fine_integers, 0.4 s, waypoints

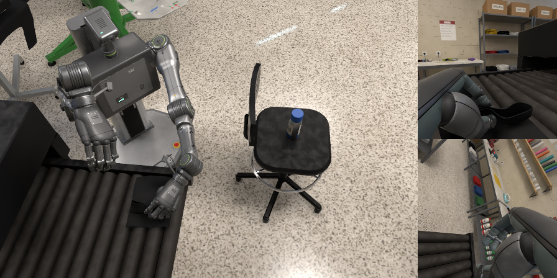R 771 -319 1330, 14 -41 -90, 99 12 10, 35, tips 17 29 148, 25 83 149, 4 83 149, -15 84 145, -32 86 130. L 796 -274 920, -21 -68 -70, -65 64 -42, 0, tips 18 -47 147, 25 -64 149, 5 -63 148, -15 -59 144, -32 -60 130. Camera 1396 -335 2145, -48 30 -82, 61 79 -7
77131,-31873,133028,18386,20246,-3064,3543,1744,2938,14801,2511,8262,14906,450,8259,14926,-1504,8362,14501,-3250,8585,12969,79565,-27358,92038,7962,-24208,8613,0,1835,-4742,14689,2528,-6375,14921,528,-6273,14826,-1532,-5882,14447,-3244,-6043,13016

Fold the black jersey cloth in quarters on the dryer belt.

77134,-31849,133063,18382,20241,-3068,3579,1758,2915,14804,2507,8296,14904,453,8320,14923,-1501,8367,14498,-3245,8603,12969,79728,-27590,92051,7865,-24227,8817,29,1971,-6167,14174,2438,-5443,14503,544,-6012,14694,-1533,-5877,14447,-3249,-6038,13017
